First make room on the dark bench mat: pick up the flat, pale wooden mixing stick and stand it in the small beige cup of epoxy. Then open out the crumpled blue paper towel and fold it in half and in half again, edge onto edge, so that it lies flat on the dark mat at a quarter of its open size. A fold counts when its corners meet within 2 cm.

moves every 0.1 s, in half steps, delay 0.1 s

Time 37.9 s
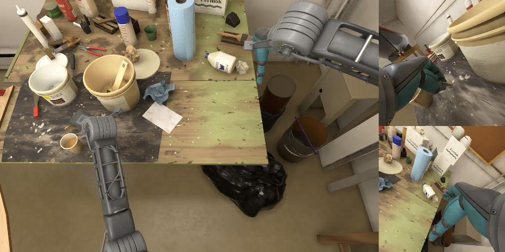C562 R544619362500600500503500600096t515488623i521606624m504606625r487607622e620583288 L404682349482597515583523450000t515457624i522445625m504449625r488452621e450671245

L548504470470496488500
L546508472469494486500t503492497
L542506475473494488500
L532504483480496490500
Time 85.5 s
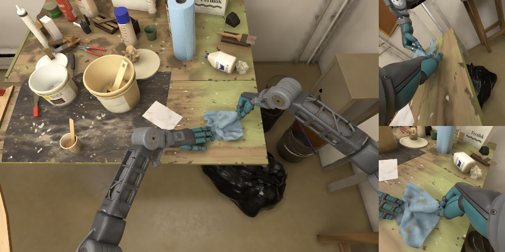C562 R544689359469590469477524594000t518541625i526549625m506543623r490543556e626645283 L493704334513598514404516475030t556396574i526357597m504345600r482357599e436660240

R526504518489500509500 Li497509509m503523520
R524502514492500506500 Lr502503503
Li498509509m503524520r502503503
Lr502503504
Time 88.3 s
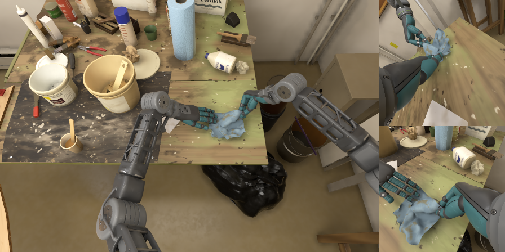C562 R546689361464585462475530592000t518542625i526549625m505541622r490543556e624645284 L494699355500600509401501486030t556396574i526355596m504346601r482355598e450655265

L481538495m501501501
L482538494i500504505
L485534494498500507500i501506507m501506507
Li502505507r500504504
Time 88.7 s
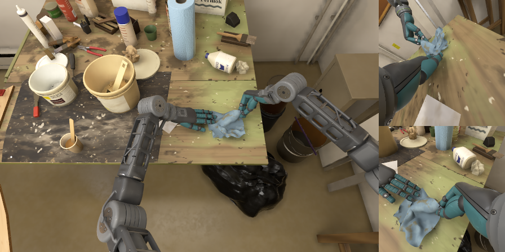C562 R546689361464585462474530592000t518542625i526549625m505541622r490543556e624645284 L492703355504599511401505486036t556396574i526350589m504339591r483351593e450657263

Li502508510m500509512r500505506
L491522492i502509511m500512515r499506507
Lm501514516r499507508
Li502511513m501514516r499508509
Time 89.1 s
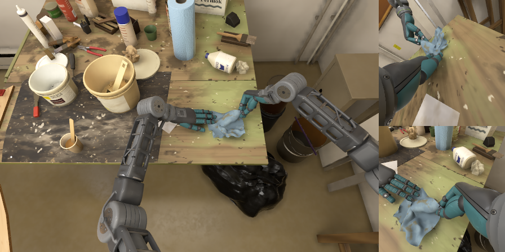C562 R546689361464585462475530592000t518542625i526549625m505541622r490543556e624645284 L492703355505599511401506486036t556396574i526351589m504340592r483352593e450657263

Li502513514m501515517
Li502513515m501515517r499507508
Li502514515m500516517r499507508
Lm500516517r499507508
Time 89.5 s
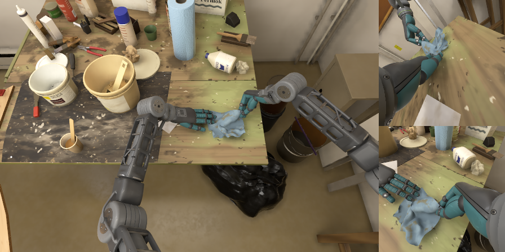C562 R546689361464585462475530592000t518542625i526549625m505541622r490543556e624645284 L493703356505599511401507486033t556396574i527353592m504342596r483354596e450657263

Lm500516517
Rt501528487m499494496 Lm500517518
Rt499517492i496494497m500502499r500499503 Li502513513
Rt498498498i498507500m501517502r500499505 Li502513513m500518518r498506506
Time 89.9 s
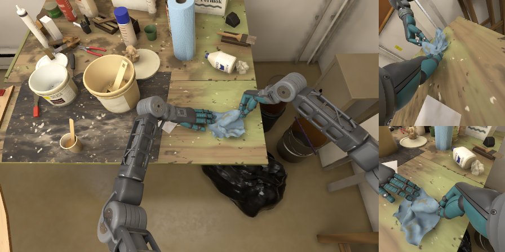C562 R546689361464585462475530592000t518542625i526550626m505541622r490543556e624645284 L493703356506599512401508486032t556396574i526354594m504343598r483356598e450657263

Rt497486500i498515501m501522503r500496507 Li502513513m500517517
Rt496482501i499513499m501522504r500498507 Li502513513m500517517
Rt497484501i499512499m500517502r500499505 Li502514513m500518518
Rt499494500i499505499m500507501r500501503 Li502514514m500518518r498504504
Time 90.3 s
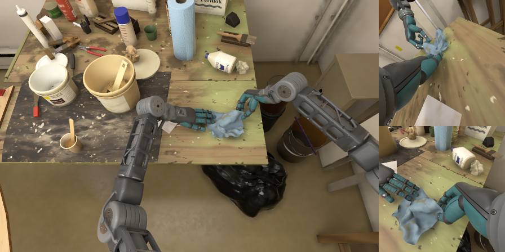C562 R546689361464585462475530592020t515529624i524564626m506563625r490539564e624645284 L493702356507599512401508486031t556396574i526356595m504344599r483357599e450657263

Rt500499500i499501500m500502500 Lm500519518
Rt500501500i500499500 Li503514514m500519518r499503503
Rm500499500 Lr499502502
Rt500501500m500499500 Lm500520518
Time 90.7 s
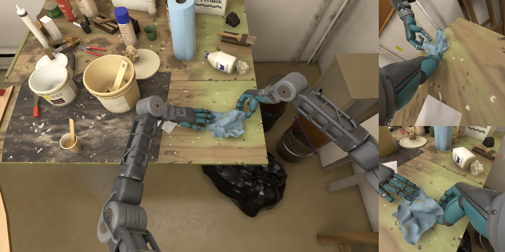C562 R546689361464585462475530592026t515526624i524567625m506568625r490540566e624645284 L493702356507599511401509486030t556396574i527356596m505345600r482358600e450657263

Lm500520519r499501501
Lm500521519r499500500
R498500497
R502494499 Li502513512r500499499
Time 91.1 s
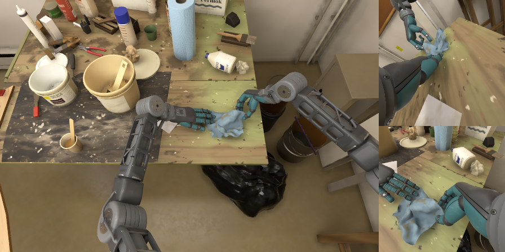C562 R546689361464585462475530592025t515527624i524567625m506567625r490540566e624645284 L493702356507599511401509486030t556396574i527356597m505345600r481358600e450657263

R505482504 Lr501498498
R512472509 Lr501498498
R516466511 Li502514512m499521519
R520464502502498496500 Lm499522519
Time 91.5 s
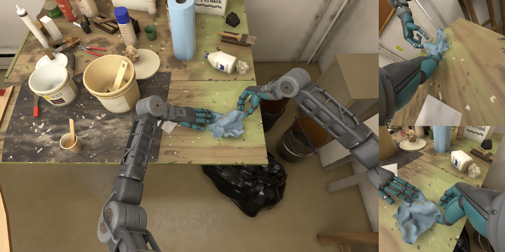C562 R548685363464585462475530592025t515527624i524567625m506567625r490540566e624643285 L493702356507599511401509486030t556396574i527357597m505345601r482356598e450657263

R525464483509490493500e540486502
R532468463517484486500
R537472446522480483500 Li501514512m498522519
R536474439524478482500
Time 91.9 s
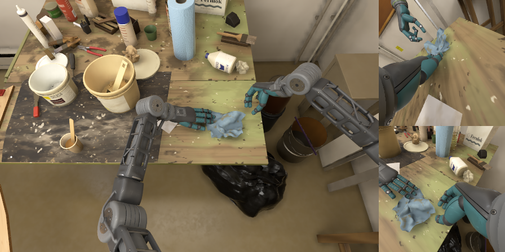C562 R555677358475592469469523592025t515527624i524567625m506567625r490540566e635641284 L493702356507599511401509486029t556396574i527358598m505346601r482356598e450657263

R534476436524478482500 Li501514512m498522518
R528480435525476483500 Li501514513
R513490432525474486500
R497498428523474487500 Lm498522518
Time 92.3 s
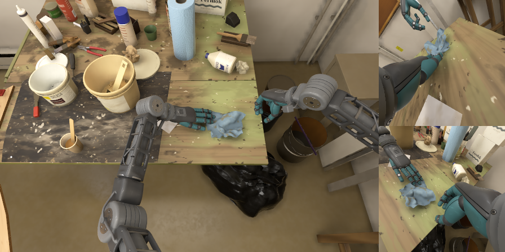C562 R561673348488598481458512590025t515527624i524567625m506567625r490540566e645641281 L493702356508599511401509486029t556396574i527358598m505347602r482356598e450657263

R487504424523474490500 Li502512511
R484508424524472492500 Li502511511m499522518
R481510424524472492500
R482508428524472492500e525502486 Li502511511m499522519
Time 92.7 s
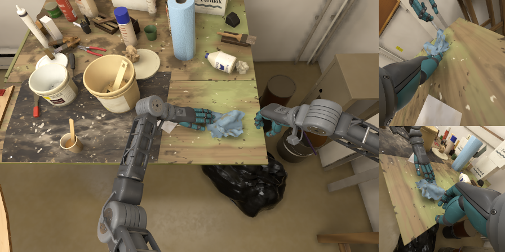C562 R559674335498600497442501581025t515527624i524567625m506567625r490540566e653643276 L493702356508599511401509486029t556396574i526357598m504347602r482356598e450657263

R486508440519478492500 Li502511510
R490506455514484495500 Li502511510
R495504474 Li502510510
R497502490502496499500 L489534489i502511510
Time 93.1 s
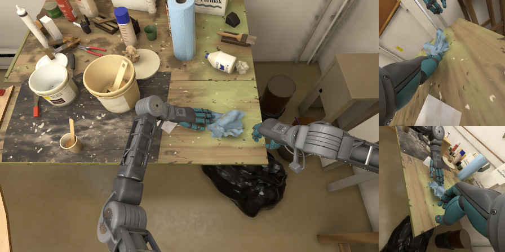C562 R556675325502599510431494572025t515527624i524567625m506567625r490540566e657644274 L493702356508599511401509486029t556396574i526357598m504346602r482356598e450657263

Li502511510
Li502510510
Li502510510
Lm499523520
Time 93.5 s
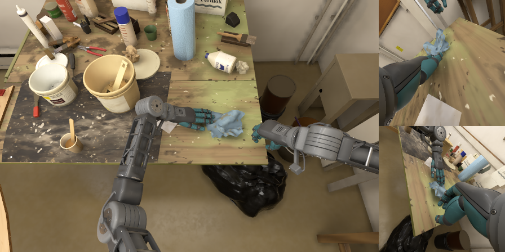C562 R556675325503599510431495572025t515527624i524567625m506567625r490540566e657644273 L492702356507599512401509486030t556396574i527357597m504346601r482355598e449657263

hold
R498502491 Lm499524520
hold
hold
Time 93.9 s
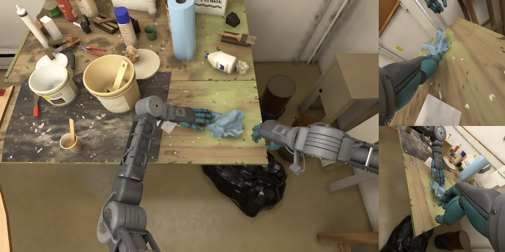C562 R556675324503599510431495572025t515527624i524567625m506567625r490540566e657644273 L492702356507599512401509486030t556396574i527357597m504346601r482355598e449657263

Li503510510
Li503510509
Lm500524520
Rt506502500i501506501m500501501
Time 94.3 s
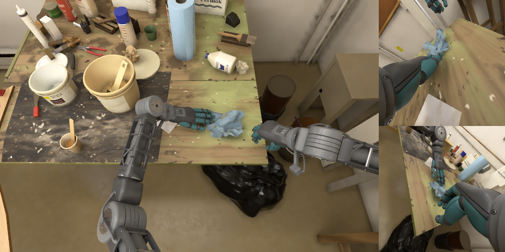C562 R556675324503599510431495572025t515527624i524567625m506567625r490540566e657644273 L492702356508599512401509486029t556396574i527357597m504346602r482355598e449657263

Rt530515497i502526500m500512503r500499508
Rt547535484i503553490m500543502r498511537
Rt544551468i502560478m499572486r495555553 Lm499525520
Rt517558457i501548473m498567476r493598525 Li502509509
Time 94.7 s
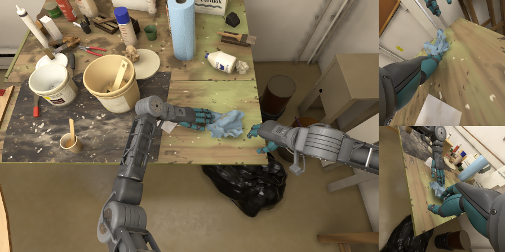C562 R556675324503599510431495572038t555549617i527607622m507596630r489542592e657644273 L492702356507599512401509486029t556396574i527357597m505346602r482355598e449657263

Rt494545465i500523482m498536481r495588497
Rt488526478i500511490m499511491r498548480
Rt493509493m499507493
Rt494503499r499507493 Li502509508
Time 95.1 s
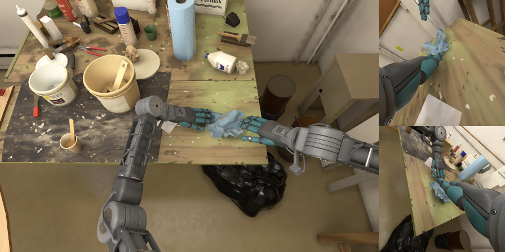C562 R556675324503599510431495572028t560602575i527643598m505648608r483639603e657644273 L492702356507599512401509486029t556396574i527357597m505346602r482355598e449657263

R489514499501504502500i500501499m500504495
R474534505502512503500t497501500i500501498 Li502508508m499525520
R461554508502516503500r500501498
R459566509502518503500t499501499r500502498
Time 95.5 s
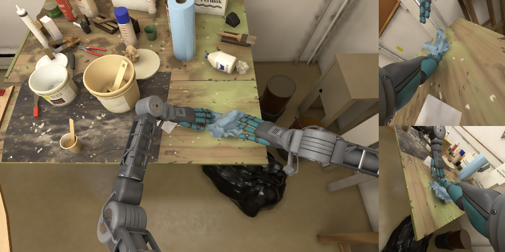C562 R553679325502599511434493575030t555604575i527644597m504653602r482645598e655646274 L493702356508599512401509486029t556396574i527357597m505346602r482355598e449657263

R468568507502512503500t500500499i500501498r500501499
R482564504501506502500i500501498r500499501
R494554502t501500500i500502497r500499501
R500546497i500502497 Lm499526521
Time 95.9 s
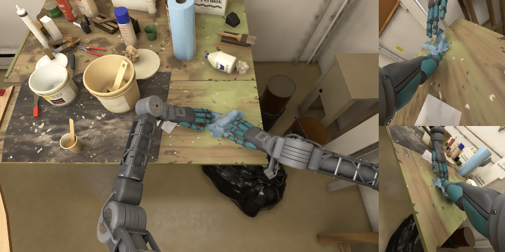C562 R548691328502599512440491580028t555604574i527641600m504653602r482645597e648653273 L492702356507599512401509486029t556396574i527357597m504346601r482355598e449657263

R501538494r501500500e502506493
R502532493r500499500 Li502508508
R504528489
R506526482
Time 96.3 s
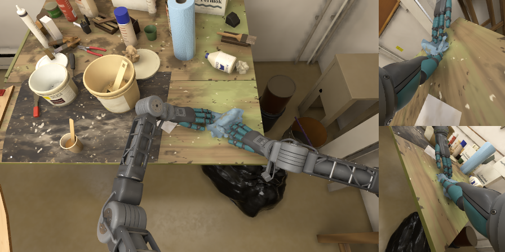C562 R548698327501599512440491579028t556604574i526641600m504653602r483644598e648654271 L492702356507599512401509486029t556396574i527357597m504346601r482355598e450657263

R510522480r500501500
R511522479i501503496
R512518476 Li502507508
R515514473i501503495
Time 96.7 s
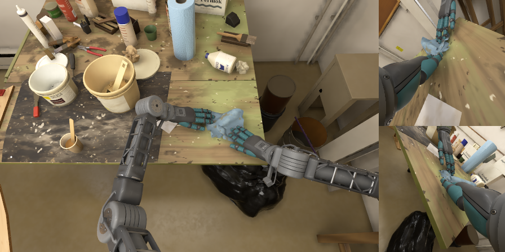C562 R550702325501599513440491579030t556604574i526643598m504654600r482646597e650656269 L492702356507599512401509486029t556396574i527357597m504346601r482355598e450657263

R517510469i501502496m500498503
R518508468i501502495 Li502508508
R517506466i501502495m500497505r500499500 Li502509508
R518506468i501502494 Lm499527521
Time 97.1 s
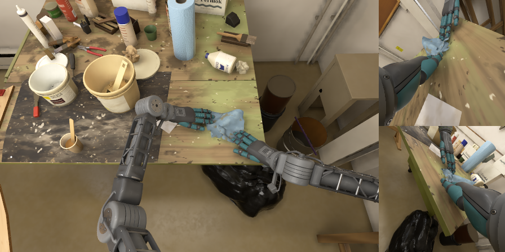C562 R553703320501599513440490579031t556604574i527645596m504656599r482646597e654657266 L492702356507599512401509487029t556396574i527357597m504346601r482355598e450657263

R517506469i501503493m501495506r500499500 Li502507507
R517506469i500501496
R517506469i500499503m501494506 Lm499526521
R517506466i499496507
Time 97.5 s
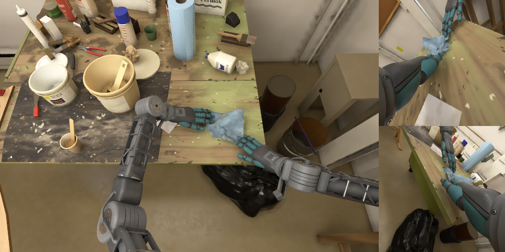C562 R556703315501599513440490579033t556604574i528647590m504656599r483644597e657658263 L492702356508599512401509486029t556396574i527357597m504347602r482355598e450657263

R517506466m500493507
R517506466m500494507
R518506468m500493508 Li502507507
R518506468m500494507
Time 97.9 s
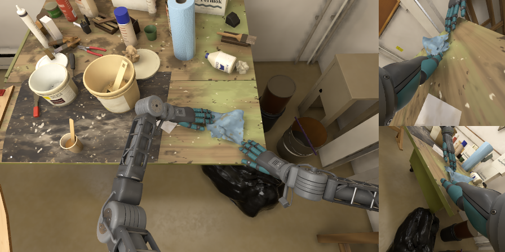C562 R559703309500599513440490579030t556604574i527644596m504654600r483644597e662658259 L492702356507599512401509486029t556396574i527357597m504346601r482355598e449657263

R518506468m500493507e518492491 Lm499526522
R518506468m500494507
R518506471m501493508
R515504471 Lm499525521
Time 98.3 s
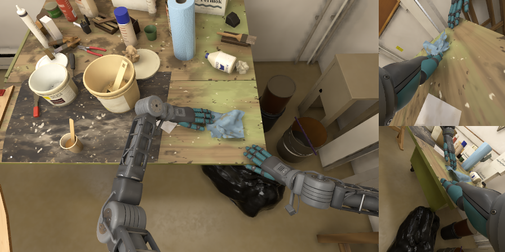C562 R562703305500599514440489579029t556604574i527643596m504653602r483644597e666657256 L492702356507599512401509486030t556396574i527357597m504346601r482355598e449657263

R513500477 Lm499525521
R512492483
R511482491 Li501507507m498525521
R509472495
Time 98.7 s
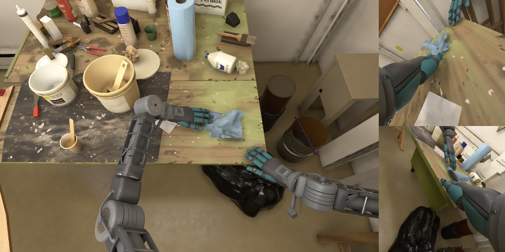C562 R562701303500599513440490579027t556604574i527643597m505649607r483644597e667656256 L491702356507599512401508486030t556396574i527357597m504346601r482355598e450657263

R507462499m500502497
R506456501m500505494 Lm500525520
R500452497m500505494
R502452496 Lm500525519
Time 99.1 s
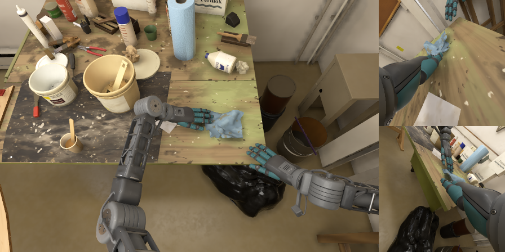C562 R563693304501599512440491579028t556604574i527643597m505651604r483644597e666654258 L491702356508599512401509486029t556396574i526358598m504347602r482355598e449657263

R501462494
hold
R501498494 Li503505506
Lm501524519
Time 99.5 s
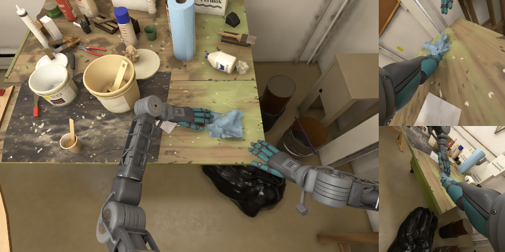C562 R563687304501599512440491579029t556604574i527643597m505653602r483644597e666652260 L492702356508599512401509486028t556396574i526358598m503347602r482355598e449657263

Li503505505
Li503505505
hold
R504502495 Li503504504
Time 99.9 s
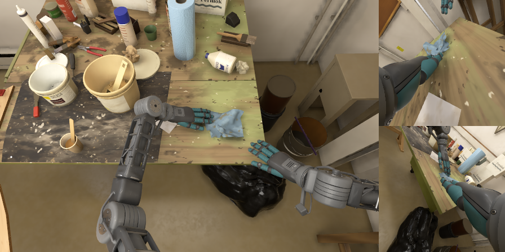C562 R563687304501599512440491579029t556604574i527643597m505653602r483644597e666652260 L492702356508599512401510486029t556396574i527357598m504347602r482355598e449657263

hold
Lm501524520
Li503504504
hold
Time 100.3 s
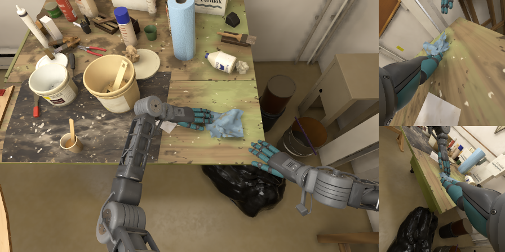C562 R563687303501599512440491579029t556604574i527643597m505653602r483644597e666652260 L491702356508599512401509486029t556396574i527357597m504347602r482355598e449657263

Lm502524520
Re503490508
Re506470518 Li503504504
Re509452528
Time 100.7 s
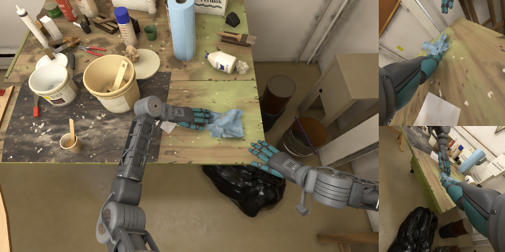C562 R563687303501599512440491579029t556604574i527643597m505653602r483644597e667652260 L491702356507599512401509486029t556396574i527357597m504346602r482355598e449657262

Re507442532
Re506438533
Re503440530 Li502504505
Re501442527
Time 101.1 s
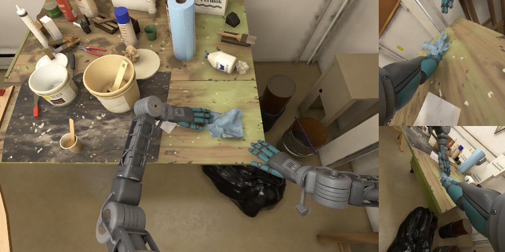C562 R563687304501599512440491579029t556604574i527643597m505653602r483644597e668638268 L491702356507599512401509485029t556396574i527357597m504346602r482355598e449657262

Re498440527
Re495438526 Li502503503
Re492436526
R501502494e488440524
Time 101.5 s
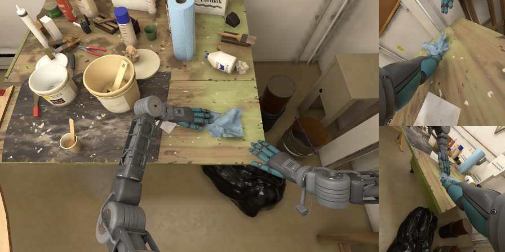C562 R563687304501599512440491579029t556604574i527643597m505653602r483644597e668626273 L491702356507599512401509486030t556396574i527356597m504346602r482355598e449657263

Re489442521 Li502504504
Li501504504
hold
R504502495499500498500
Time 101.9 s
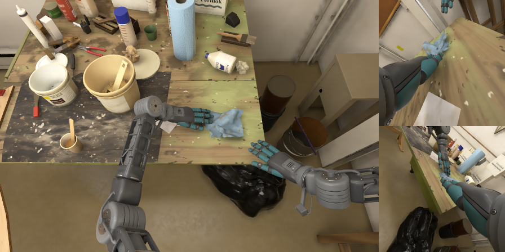C562 R563687304501599512440491579029t556604574i527643597m505653602r483644597e666619276 L491702356507599512401509485029t556396574i527357597m504346602r482355598e449657262

hold
Li501504505
hold
R493500508500498500500 Lm502525521
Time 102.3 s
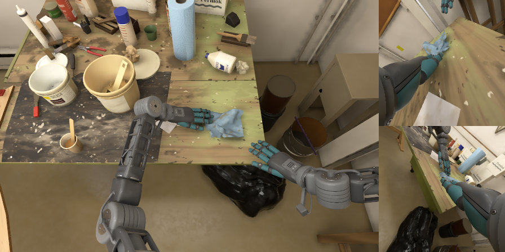C562 R563687303502599512440491579029t556604574i527643597m505653602r483644597e666618276 L491702356507599512401509486030t556396574i527356597m504346602r482355598e449657262

R479498529500496500500e479492516 L497536487i501504504
R465494553500494500500e462484527
R453492573500492500500e452482533 L497538487
R446492583500492500500e443484534 L496540485m502526521
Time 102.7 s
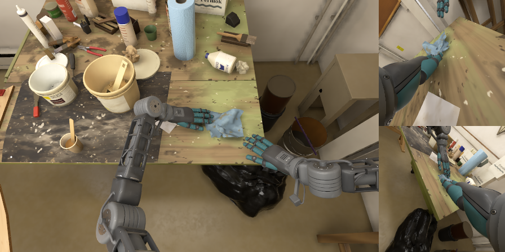C562 R558686311501599512438491578029t556604574i527643597m505653602r483644597e662617279 L491702356508599512401509486030t556396574i527356596m504346601r482355598e449657262

R444490587500490500500e443486531 L495542486
R447492585500490500500m499501500e439486530
R449496581501490502500 Li501505506m502527522
R458510563501494502500 L496540485i501506507
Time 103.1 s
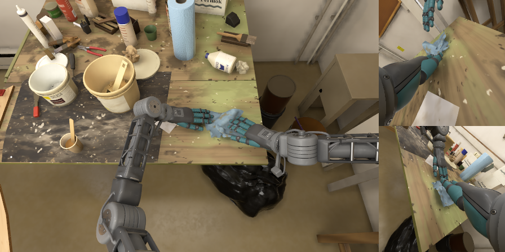C562 R547684329501599512432492573030t556604574i527643597m504654602r483644597e651614285 L491703356508599513402510486031t556396574i527355595m504345600r482355598e449657262

R474534535 Lm502528522
R490556513500498500500
R497564502
R500560497e487530500 Li501507507m502528523
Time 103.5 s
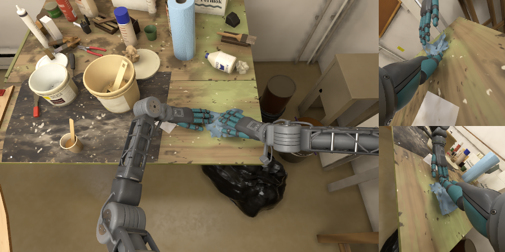C562 R542691337500599512430492571030t556604574i527643597m504654602r483644597e643617288 L491703356509599512402510486031t556396574i527355595m504345600r482355598e449657262

R502550493 Lm502529523
R509540488 Li501507508
R511536481 Li501508508m502529523
R516532478
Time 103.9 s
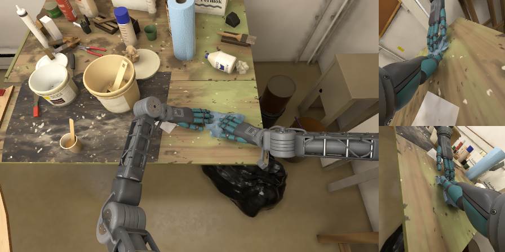C562 R543701337500599513431491571031t556604574i526645594m504654601r482645597e642623287 L491703356509599512402510486030t556396574i527355596m504345600r482355598e449657262

R520530474i501498503m501499501r500500501 Li501508508
R524524469i502496506 Li500508509
R524518466i502494508m500497503
R526514465t499500501i502493508m500495505
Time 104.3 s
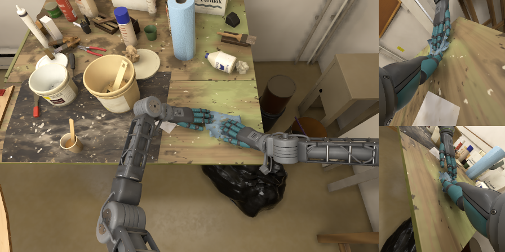C562 R545703334499599514431489571034t556604574i526648592m504657597r482646596e644626286 L491703356509599512402510486030t556396574i527356595m505346600r482355598e449657262

R525512463496500498500i502493508m501493507 Li500509509
R526512462i502494507m501492509r500498502
R525512463t501499500i502493507m502493508 Li499509510m501528523
R526512465t501500500m502492509e518494494
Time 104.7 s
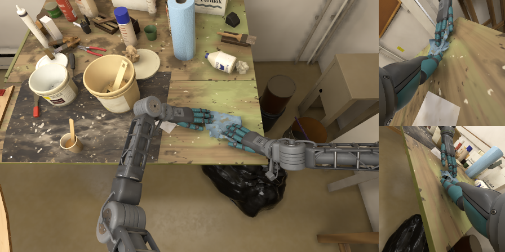C562 R549703329498599514431489572031t556604575i527645595m504656598r482645597e649627284 L491703356509599512402510486030t556396574i527356596m505346601r482355598e449657262

R526512465t500500499i502493507
R527512463m501492509 Li499510510
R526514462m500494507
R526514462m500492509
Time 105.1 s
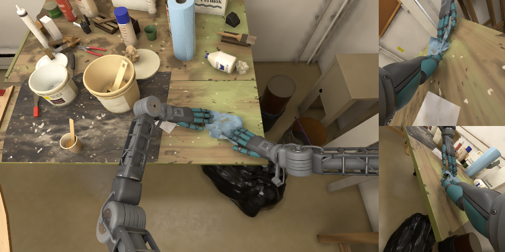C562 R553703325498599514431488571031t555604574i527644595m505655599r482644598e654626282 L491703356509599512401511487030t556396574i527356596m505346601r482355597e449657262

R526514462i501494507m500492510 Li499509509
R526514465m501492509 Lr501500500
R528514461i501492509m500491510r501500500 Li499510509
R530514457i501492509
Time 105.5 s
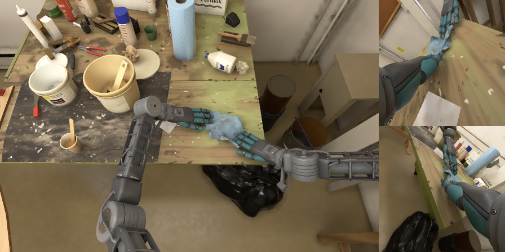C562 R556703321498599514431489571032t555604574i527644596m505657597r482644598e657627280 L491703356509599512401510487030t556396574i527356596m506346601r483355597e450657262

R531514458 Li499510510
R529514462i500492509m500489512r499500500 Li499510510m500529523
R527514463i500494507m501488512 Li499511511
R527514463i500492508m501490510e517490492 Li499510511m499529523
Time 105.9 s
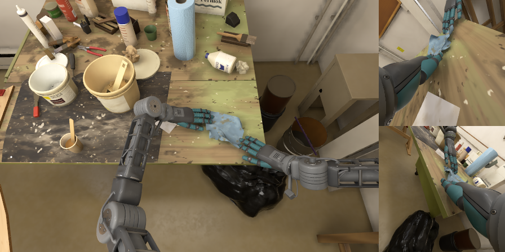C562 R560703316498599514431488571030t555604574i527643598m504655600r483645598e662627277 L491703356509599512401510487030t556396574i527356596m505346601r483355597e449657262

R526514465i500491509m501490510e514494492
R524514466i500494505e514494492 Li500510510
R526514465 Li500509509
R522506470 Li501509509m500529523
